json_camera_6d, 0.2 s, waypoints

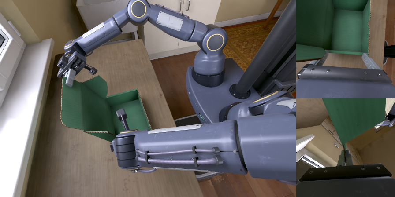R -265 -49 501, 21 71 -67, 76 -55 -35, 2. L -55 149 548, -9 17 98, 95 -26 13, 110. Base. Camera 612, -5 -59 -81
{"right": {"position": [-0.265, -0.049, 0.501], "rotation": [0.617, 0.432, 0.657, 0.758, -0.550, -0.351], "gripper": 0.002}, "left": {"position": [-0.055, 0.149, 0.548], "rotation": [-0.283, -0.949, 0.141, 0.955, -0.265, 0.135], "gripper": 0.110}, "base": [0.000, 0.000, 0.000]}

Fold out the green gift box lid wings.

{"right": {"position": [-0.250, -0.057, 0.498], "rotation": [0.495, 0.515, 0.700, 0.837, -0.500, -0.224], "gripper": 0.003}, "left": {"position": [-0.054, 0.152, 0.552], "rotation": [-0.281, -0.948, 0.147, 0.956, -0.263, 0.132], "gripper": 0.110}, "base": [0.000, 0.000, 0.000]}
